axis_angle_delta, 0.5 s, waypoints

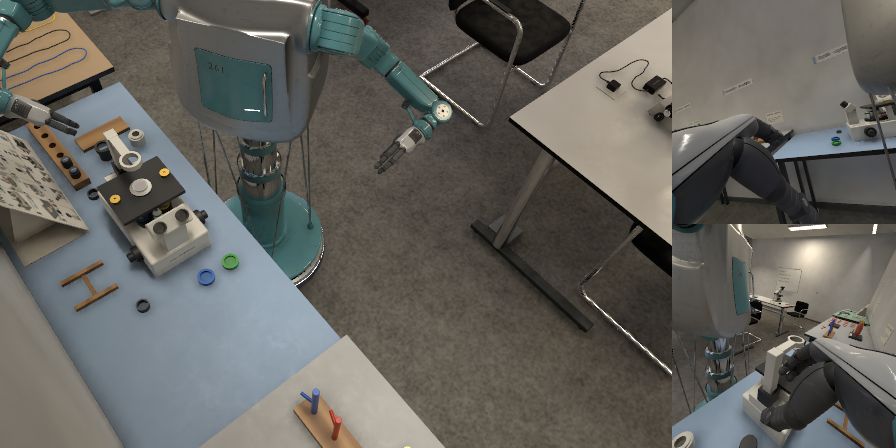R 297 -407 299, -47 28 -83, 33 94 13, 53, tips 15 13 124, 21 80 125, 4 81 126. L 45 399 150, 46 -58 -67, -83 -1 -55, 96, tips 15 12 123, 21 -106 124, 4 -106 125. Base. Camera 1142 481 1471, -54 -10 -84, -26 96 6

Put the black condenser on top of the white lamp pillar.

right position: -11.4 -4.2 -15.8; rotation: -0.31 -0.81 0.50 34.4; gripper: 5.3; thumb: 0.0 0.0 0.0; index: 0.0 0.0 0.0
left position: 0.0 0.0 0.0
base: 0.0 0.0 0.0
